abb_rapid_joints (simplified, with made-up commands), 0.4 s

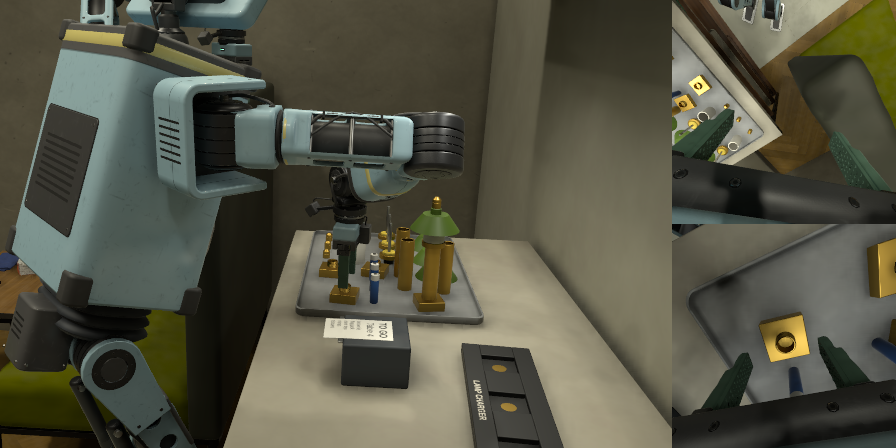R joints 110 44 -115 124 -103 69 -48, 370 -184 880, 1 1 -100, 77 63 1, 76. L joints 4 139 37 119 138 -79 46, 353 249 1213, 0 0 -100, 0 100 0, 110. Torso joints 470. Base. Camera -516 -1195 1382, 62 73 -28, 77 -64 4
T_ROB_R: MoveAbsJ [109.7,44.0,-115.2,123.5,-103.4,68.8,-47.6], v10, fine, tool0;
T_ROB_R: g_MoveTo 76.4;
T_ROB_L: MoveAbsJ [3.9,139.0,36.7,118.8,138.0,-78.9,46.5], v10, fine, tool0;
T_ROB_L: g_MoveTo 110.0;
Set_torso [469.5];
Set_base [0.0,0.0,0.0];

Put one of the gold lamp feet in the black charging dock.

T_ROB_R: MoveAbsJ [108.3,43.5,-115.7,122.5,-104.8,68.0,-47.8], v30, fine, tool0;
T_ROB_R: g_MoveTo 75.4;
Set_base [-0.1,0.0,0.0];
